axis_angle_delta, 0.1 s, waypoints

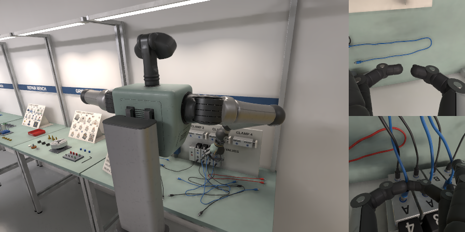R 506 -127 108, 22 27 -94, -12 96 25, 0, tips 0 -8 129, 23 78 145, 0 5 131, -23 77 146. L 457 501 203, 6 -3 -100, 34 94 0, 11, tips 0 15 129, 23 -101 130, 0 -14 131, -23 -101 130. Base. Camera -594 -458 793, 83 47 -31, 48 -88 -5

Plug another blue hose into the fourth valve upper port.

right position: 0.8 -0.3 0.1; rotation: 0.22 0.02 -0.97 1.0; thumb: 0.0 1.1 -0.7; index: 0.0 0.1 0.0; middle: 0.0 -2.0 -1.4; ring: 0.0 -0.1 0.0
left position: 0.1 0.0 0.0; gripper: 1.2; thumb: 0.0 0.1 0.0; index: 0.0 -0.2 -0.1; middle: 0.0 0.0 0.0; ring: 0.0 -0.2 -0.1
base: 0.1 0.0 0.0
